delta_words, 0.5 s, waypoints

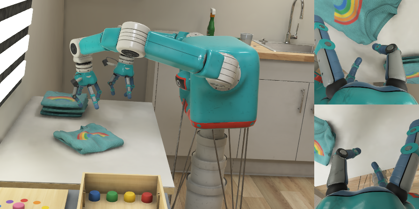R -113 476 1779, -13 99 -5, 89 14 44, 40, tips 0 -27 124, 96 0 108, 0 27 123, -96 0 109. L -221 487 1638, 12 99 6, -87 14 -47, 39, tips 0 26 123, 96 0 108, 0 -26 123, -96 0 109. Base. Camera 1343, 2 28 96, 100 -8 0

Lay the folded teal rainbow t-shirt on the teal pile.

R left 6 near 5 cw 1 open 1t500500500i501500499m500500500r499500499 L left 9 near 5 cw 2 open 1t500500500i500500500m500499500r500500499 B497498532
